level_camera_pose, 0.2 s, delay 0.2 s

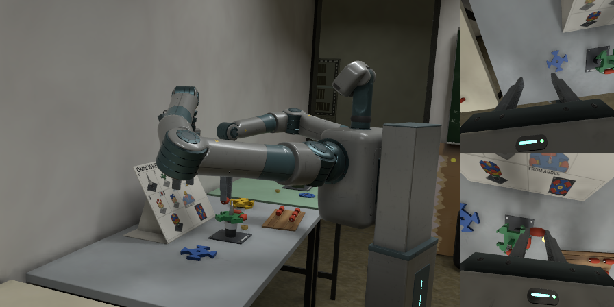R -1 405 1760, 0 100 0, 36 0 93, 39. L -133 278 1370, 0 100 0, 38 0 92, 75. Base. Camera 540, 1 13 99, 100 -4 0
R500601690500600500536500593039 L467569592500600500538500592075 B500500500

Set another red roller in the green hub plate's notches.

R494602673501600500538500593029 L467569593
